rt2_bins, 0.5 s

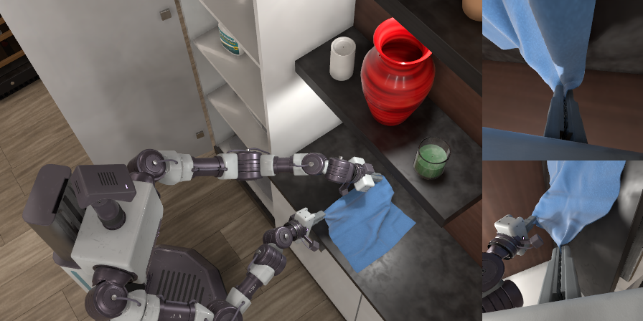R 616 270 98, 56 68 -47, -19 -45 -87, 2. L 790 438 88, 65 33 -69, -45 89 0, 2. Camera 685 -598 2037, -17 46 -87, 98 19 -9

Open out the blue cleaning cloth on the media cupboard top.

0 106 148 108 131 138 142 255 107 150 107 123 139 147 255
